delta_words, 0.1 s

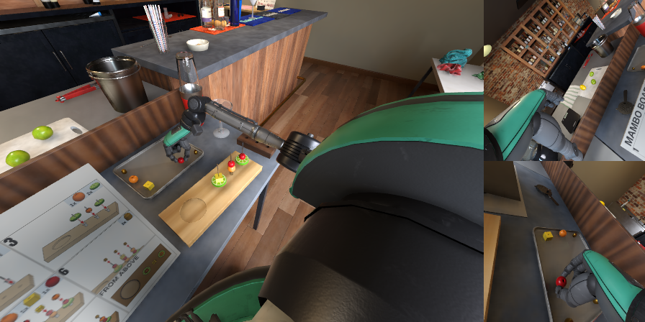R -211 475 438, 3 100 -7, -98 1 -21, 8, tips 15 31 124, 15 64 125, 7 44 67, -10 40 59, -21 40 54. L -514 54 -146, -31 93 18, 41 31 -86, 96, tips 15 12 123, 21 -106 124, 4 -106 125, -13 -107 122, -28 -104 102. Base. Head -43 46. Camera 508, 2 74 67, 100 -3 0

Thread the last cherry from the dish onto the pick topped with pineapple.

R right 2 up 29 near 1 ccw 1 close 8t501506498i501495498m500500498r500501499l500501499 L right 0 B500500500
